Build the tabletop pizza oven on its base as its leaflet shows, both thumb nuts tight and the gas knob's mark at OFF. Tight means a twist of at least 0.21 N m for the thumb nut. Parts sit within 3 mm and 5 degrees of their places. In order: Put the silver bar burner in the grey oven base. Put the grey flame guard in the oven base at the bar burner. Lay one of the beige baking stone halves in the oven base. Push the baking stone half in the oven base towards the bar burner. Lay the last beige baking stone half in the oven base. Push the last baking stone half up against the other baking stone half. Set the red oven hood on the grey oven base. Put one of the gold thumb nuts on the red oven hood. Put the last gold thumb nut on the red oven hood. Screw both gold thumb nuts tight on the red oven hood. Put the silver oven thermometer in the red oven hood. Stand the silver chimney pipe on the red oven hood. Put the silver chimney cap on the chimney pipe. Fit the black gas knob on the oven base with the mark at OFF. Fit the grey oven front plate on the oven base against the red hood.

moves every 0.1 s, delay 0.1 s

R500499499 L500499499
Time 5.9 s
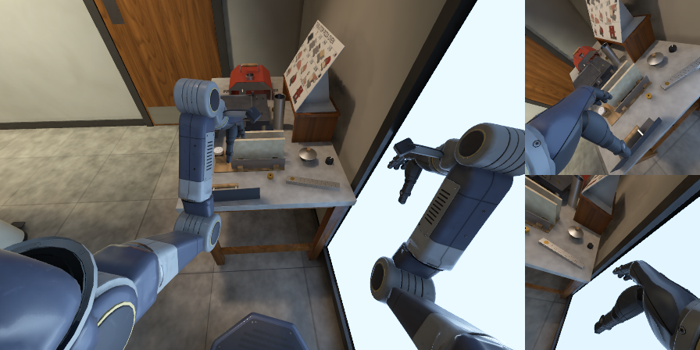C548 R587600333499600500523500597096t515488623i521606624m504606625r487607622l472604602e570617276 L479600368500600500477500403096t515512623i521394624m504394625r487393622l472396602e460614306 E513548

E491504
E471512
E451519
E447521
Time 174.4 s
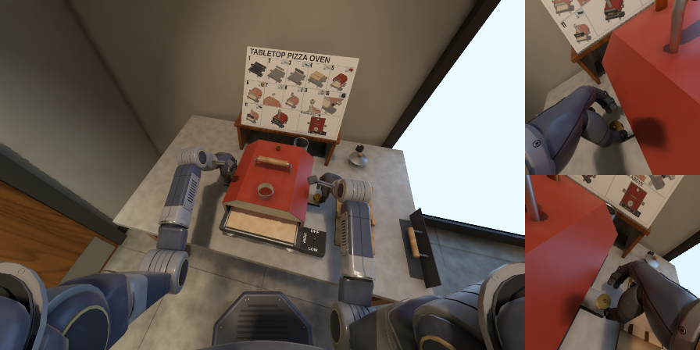C553 R553663349483598504526501597043t507514624i523573625m506573625r490540566l479539560e547634248 L466664372516598494474499404045t520487625i524427625m506427625r490460566l479461559e441627275 E500553

R487499504t512509500 L488498506t491488498
R485499504t514512499 L487498505t491485498
R485498501t512515499 L487499501t495485498
R490499491t506513498 L489500490t500492499
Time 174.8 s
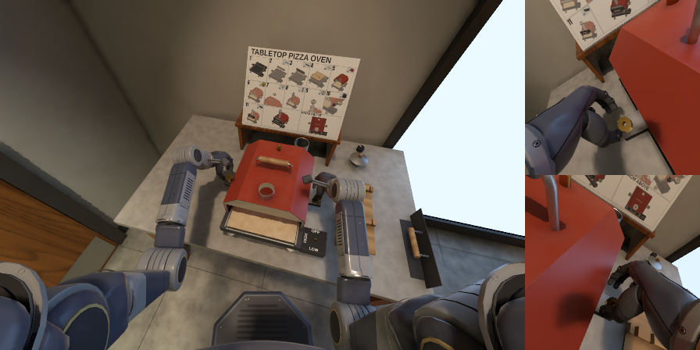C553 R548663350482598504526500597035t520523624i523573625m506573625r490540566l479539560e548634247 L462663373517598495474500403033t511475623i524427625m506427625r490460566l479461559e441627275 E500553

R494499480t497500500 L492499479t503503500
R495499477t494495501 L495499477t504506501
R496499481t494494501 L496499481t503506501
R501500489 L501500489
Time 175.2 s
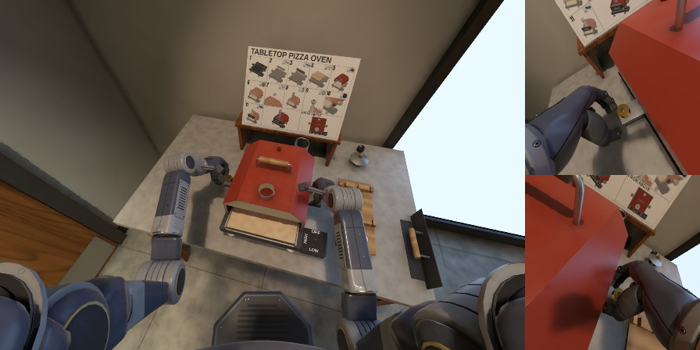C553 R546662342482598505526500597039t516522624i523573625m507579626r490540566l479539560e551634239 L458663365516599496474500403038t514478624i524423625m506427625r490460566l479461559e441630268 E500553

R508501493m500495499 L508501493
R517502493m499492498 L517500493i500505500
R523502492m498490498 L524499492
R518501493m498488498 L521500492i501509500
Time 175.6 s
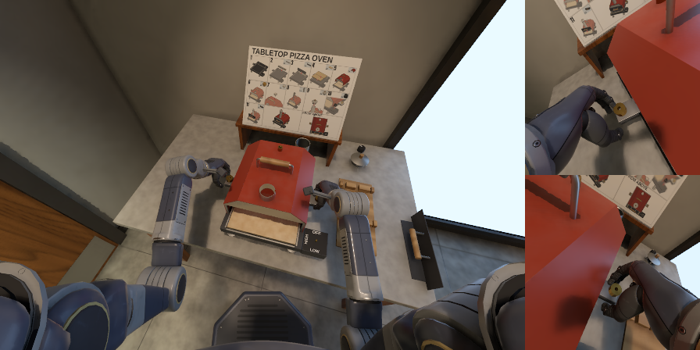C554 R551662339482598505525500597043t515521624i525577625m507580626r490540566l479539560e552633235 L464663363516599496475500403041t514479624i523421626m506425626r490460566l479461559e443630265 E500553

Ri499496500m499488498 Li501509499
Ri498492500m500492498 L505500494i500508499m501506499
Ri498490500 Lm501509498
Ri498487499m500498499 Lm501511498
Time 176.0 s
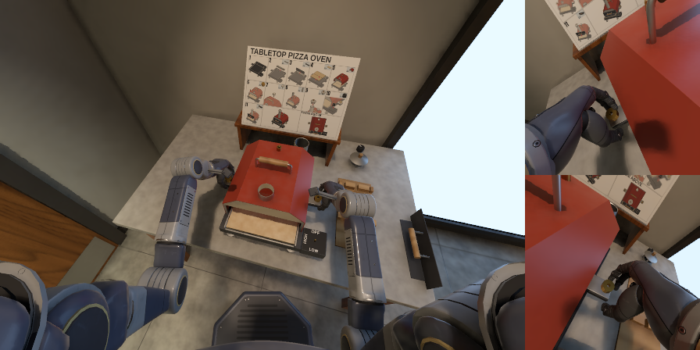C553 R553662339482598505526500597039t515521624i525581626m506568624r490540566l479539560e551634236 L465663363516599496474500403041t514479624i524428625m506418627r490460566l479461559e442631265 E500553

Ri498486498m501500500 Lm500513497
R502502496i498485498m500502501 L502500496m500515497
R508501495i498484498m500503501 L508500495i499502499m500516496
R513501495i498483497m500504501 L513500494m500517496
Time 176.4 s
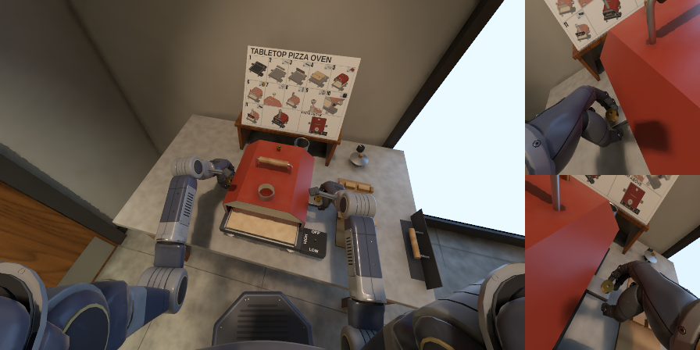C554 R554663339482598505526500597038t515521624i524578626m506570625r490540566l479539560e551633235 L466663363516599496474500403039t514479624i524430625m506420626r490460566l479461559e443630264 E500553

R510500499i498484497m500503501 L512500497i500498500m500517496
R504500505i499488497 L506501504i500496501m500517496
R501499514i500495499m500501500 L501501513
R500499520i500501500m500501500 L500500519i500497501e495493520
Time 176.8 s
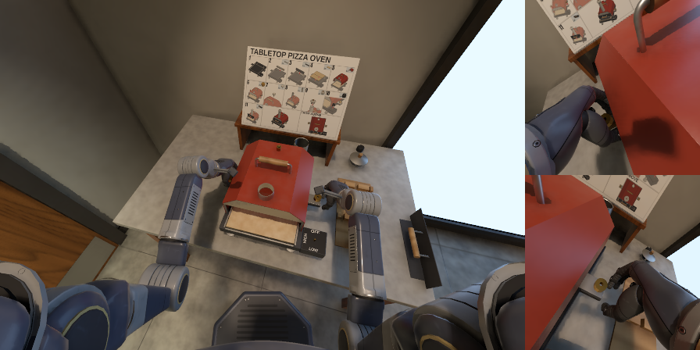C553 R557663343482598504526500597031t515521624i522562623m506572625r490540566l479539560e549634241 L470663366516599495474499404033t514479624i523428625m507434624r490460566l479461559e443630269 E500553

R499499520i501508502 L498499520m499503498
R497499515i501510502 L497500516m500495501
R492499507i501508502 L493499509m500490503
R488499502 L488499503m500490503
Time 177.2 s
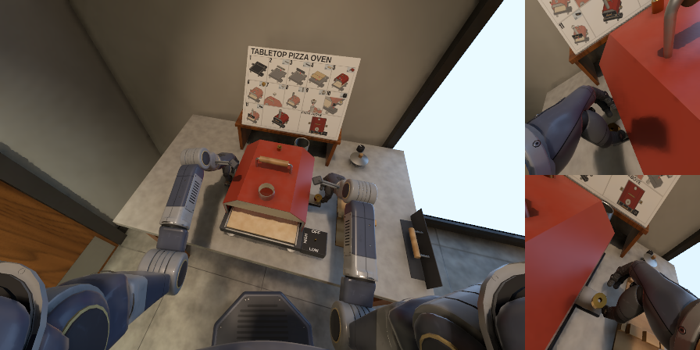C553 R555663349482598504526501597041t510516624i523572625m506573625r490540566l479539560e547634248 L468663372516598494474499404042t519485625i523426626m507431624r490460566l479461559e441627275 E500553

R488499501t505505500 L488499503t496493500
R489499502t508506500i500501500 L489499504t494492499
R489499503t510506500 L489499504t492490499
R487499504t512508500 L489499504t492487498
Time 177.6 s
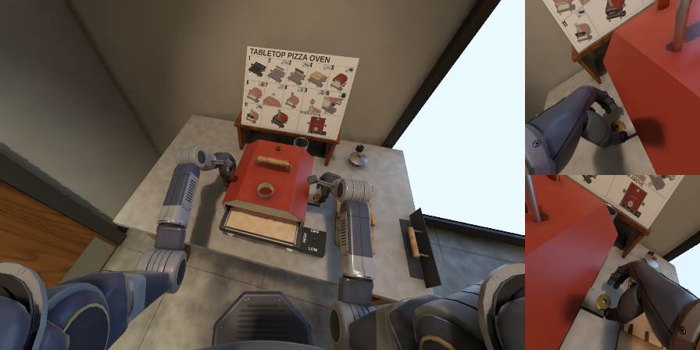C553 R552663349483598504526501597045t507513624i523573625m506573625r490540566l479539560e547634248 L464663373516599495474499403045t516487625i523426626m506427625r490460566l479461559e440627276 E500553

R484499503t514511500 L488499504t493485498
R484498501t514515500 L488499501t497486498
R489499491t507514499 L490499491t500494499
R493500480t498501500 L493499481t503503501
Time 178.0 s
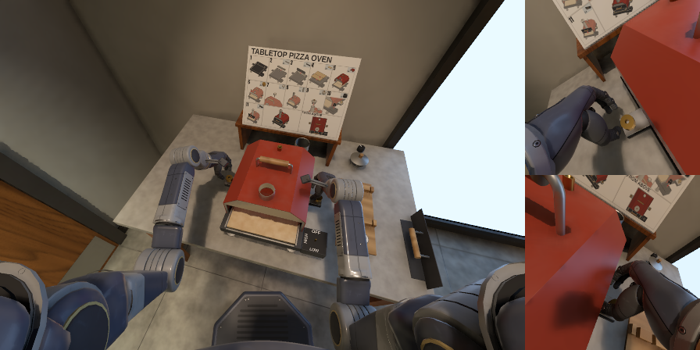C553 R547663346483598504526500597032t522526624i523573625m506573625r490540566l479539560e549634244 L460663370517598495474499403031t511473623i523426626m506427625r490460566l479461559e440627272 E500553

R494499478t494496500 L495498478t503506501
R496499481t494494500 L497499481t503506501
R501500488 L502500488
R508501493 L508501493i500503499
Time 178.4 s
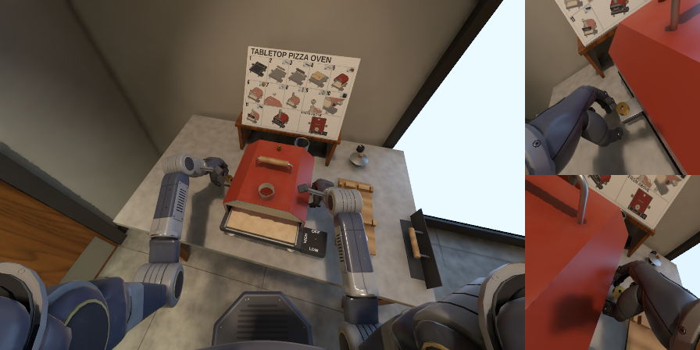C553 R546662341482598505526500597041t516521624i523573625m507580627r490540566l479539560e552634238 L459663364516599496475500403039t515479624i523422626m506427625r490460566l479461559e441630267 E500553

R517501493m500492498 L518501493i501505499
R525500492m499491498 L526500491i501506499
R526500491m498488497 L528500490i501509499
R522501492m499488497 L524500492i501512499
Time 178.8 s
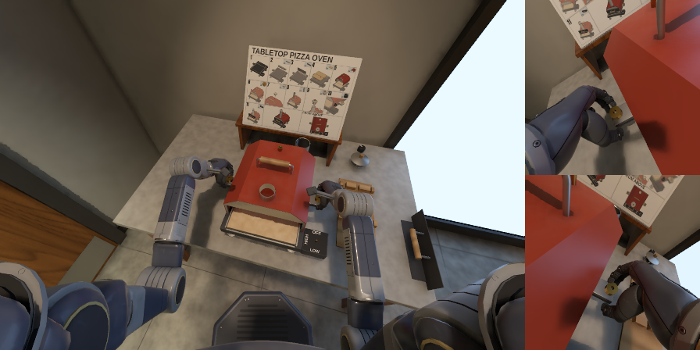C554 R555662338482598505526500597041t516520624i525581626m506571624r490540566l479539560e552633235 L468663362516599496475500403042t515479624i524426625m505419626r490460566l479461559e442630264 E500553

R514501498i498491499m500496499 L517500496i500509499m501507499
R505501506i499492499m500502501 L506500505i501500500m501508499
R501500516i500497500m500504502 L503500515i500497500m500506499
R500499521i500501500 L502499521
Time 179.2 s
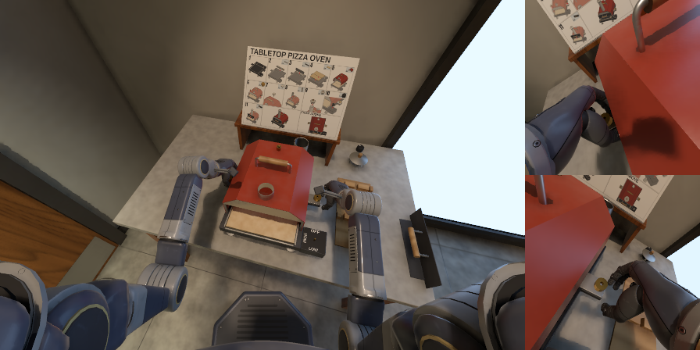C553 R557662343482598504526500597036t516520624i523571625m506572625r490540566l479539560e550634241 L470663366516599495474500403036t515480624i524430625m507428625r490460566l479461559e442629269 E500553

R500499519 L500499520i500496501m500499500
R498500514 L498499515i500499500
R493500506 L492499507
R488499502 L486498502m500499500
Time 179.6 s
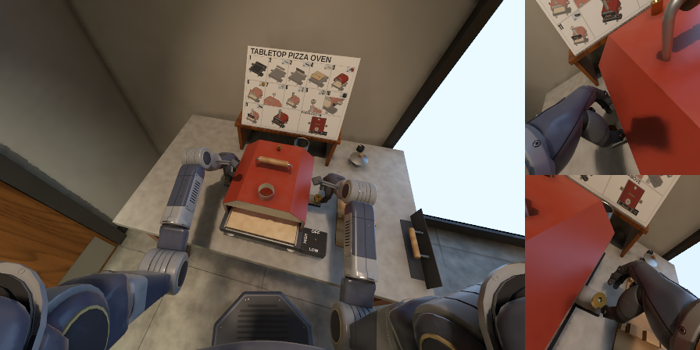C553 R555663349482598504526501597041t511517624i523573625m506573626r490540566l479539560e548634247 L469663372517598495474499404041t521483625i524427625m506427625r490460566l479461559e441627275 E500553

R488500501t503505500 L486499502t495496499
R489500501t506505500 L488499503t491496499
R488500502t509506501 L488499504
R487499503t511507501 L485499504
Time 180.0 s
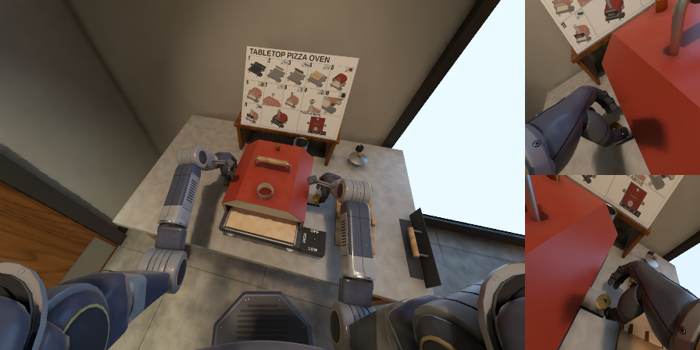C553 R552663349482598504526501597044t507514624i523573625m506573626r490540566l479539560e547634247 L466663373517598494474499403040t526482624i524427625m506427625r490460566l479461559e440627276 E500553

R484499503t513510500 L481499503t484495499
R483499501t513513500 L478499502t482494499
R487499493t509515499 L483498494t482488498
R492500483t501504499 L492499482t497496499
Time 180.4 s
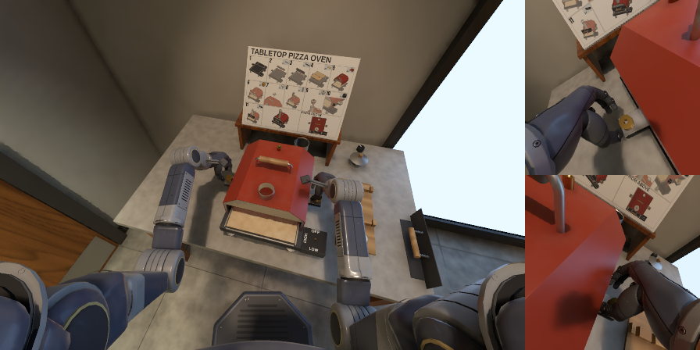C553 R548663348483598504526500597033t521525624i523573625m506573626r490540566l479539560e549634245 L461663371517598495474500403036t509478623i524427625m506427625r490460566l479461559e440627273 E500553

R495499479t496497500 L495499478t504501500
R497498481t494495500 L497499480t507503501
R501498487t495496500 L501500487
R507500492m500497499 L508501492
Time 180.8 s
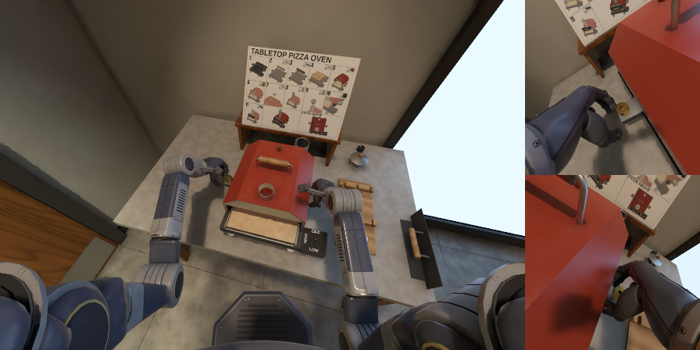C553 R546662341482598505526500597040t515521624i523573625m507580627r490540566l479539560e552634238 L459663364516599496475500403040t514479624i523422625m506427625r490460566l479461559e440630267 E500553

R517501493t499499500m499493498 L517501493i500506500
R525501491m498491497 L524501491i501507500
R526501490m498488497 L528501490i501509500
R524501491i499497500m498486497 L530501490i503510499
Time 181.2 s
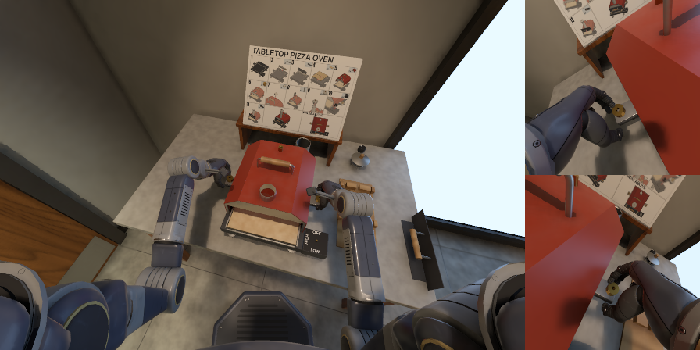C554 R554662339482598505525500597043t515521624i526581626m506577625r490540566l479539560e553633235 L466663363516599497476501403043t515479624i523419626m505424625r490460566l479461559e443630264 E500553

R517501497i498491499m499490497 L522501494i502513499
R508500505i498490499m500500501 L510500503i501504500m501508499
R502499515m501504501 L502499515i500498500m500505499
R499500522i500501500m501505502 L501500522i500495500
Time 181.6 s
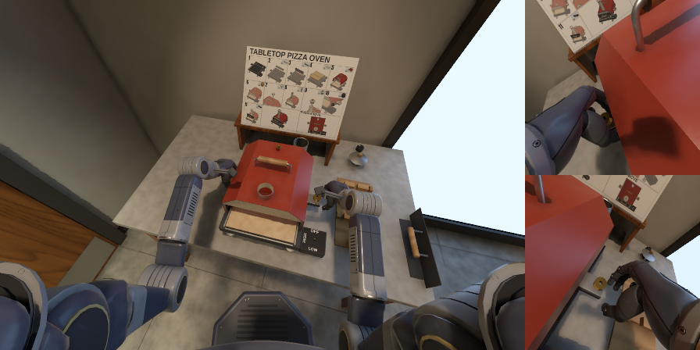C553 R557662342482598505526500597035t515521624i523571625m506570625r490540566l479539560e550634241 L470663366516599495474500403035t515479624i524431625m506427625r490460566l479461559e442630269 E500553

R499501521 L500500521i500495500m500501500
R498500515 L498499515m500499500
R493499506 L492498507
R488498501 L486497502
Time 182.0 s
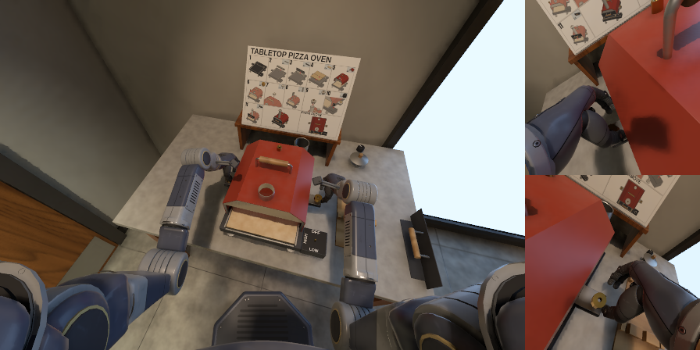C553 R556663348482598504526501597041t511517624i523573625m506573625r490540566l479539560e548634247 L469664372517598494474499404042t519484625i524427625m506427625r490460566l479461559e441627274 E500553

R487499501t504504500 L486498502t495494499
R488499502t507504500 L488499504
R488499503t510504501 L488499505t490494499
R486500503t513505501 L486498505
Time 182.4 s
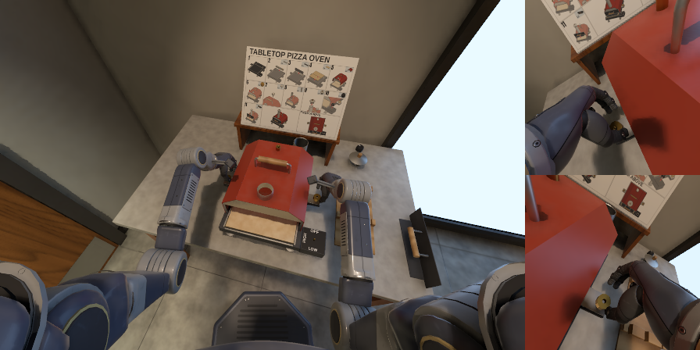C553 R553663349483598504526501597040t505517624i523573625m506573625r490540566l479539560e547634248 L466664373517598494474499403042t525484625i524427625m506427625r490460566l479461559e440627275 E500553

R482500502t516506501 L482498503t488492499
R481499500t518509500 L479498501t483490499
R482498495t521511500 L484498496t482487498
R493499488500500500500t508508499 L494500488500500499500t493493499
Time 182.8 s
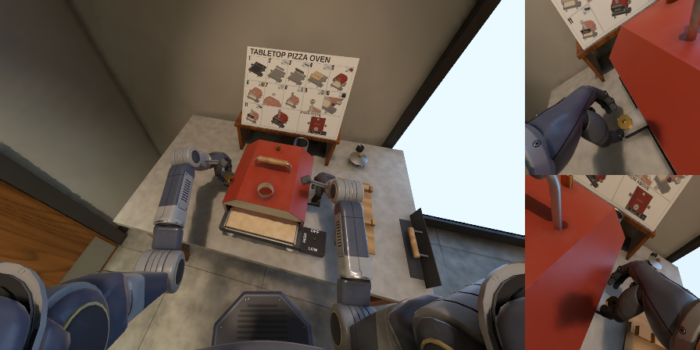C553 R548663347483598504525500597034t523524624i524573625m506573625r490540566l479539560e549634245 L461664371517598495474500403033t509475623i524427625m506427625r490460566l479461559e441627273 E500553

R501500488500495500500t496499500 L501500487500497500500t503502500
R505499493501490500500t492496500 L504498492500493501500t506505501
R505499497501487501500 L505499496500490500500t506504501
R503500499500485501500t496498500 L504500498500488500500
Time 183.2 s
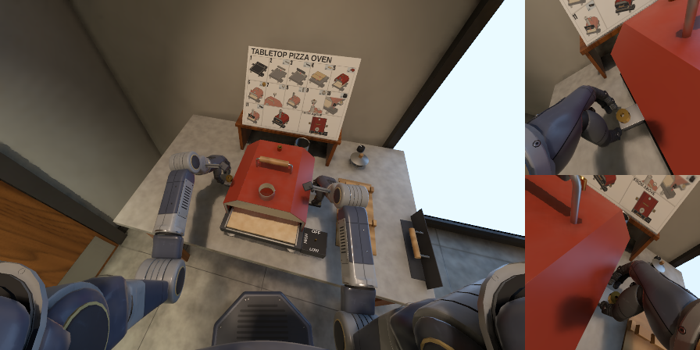C553 R548663345482598503513500599037t517521624i524573625m506573625r490540566l479539560e549634244 L461663369517598497484500401037t514479624i524427625m506427625r490460566l479461559e441629269 E500553

R503500500500484500500 L503501499500487500500t501501500
R503500499500484500500e493499512 L504500498500487500500
R503500498500484500500 L504499497500488500500
R503499498500484500500 L504499498500488500500
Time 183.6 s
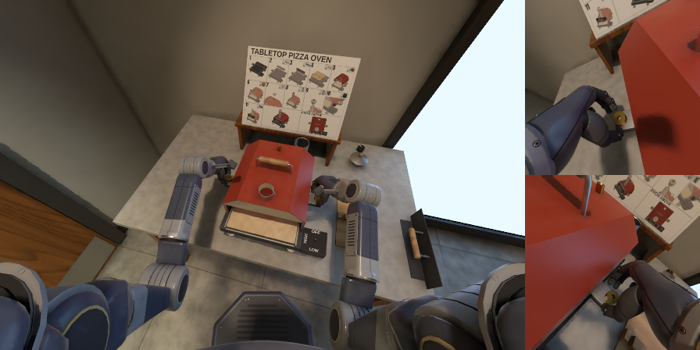C553 R550663344482598497485500599037t515520624i524573625m506573625r490540566l479539560e547634248 L464664368518598501505500400038t515480624i524427625m506427625r490460566l479461559e443630266 E500553

R504499498500485500500 L504500498500489500500
R503500499500486500500 L503500499500491500500
R502500499500489500500 L503500499500493501500
R501500498500492500500 L502500498500494501500
